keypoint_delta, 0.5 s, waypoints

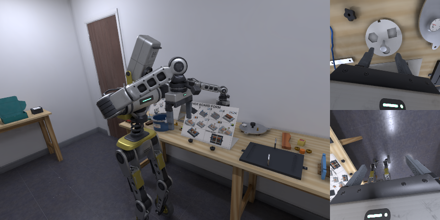R 38 264 618, 0 100 0, -63 0 -78, 110. L 457 566 1414, 0 100 0, 47 0 -88, 60. Base. Camera 699, -3 33 94, 100 9 0

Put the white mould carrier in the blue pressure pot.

R497498502501500500501500500 L498499502502500496498500503 B497500500
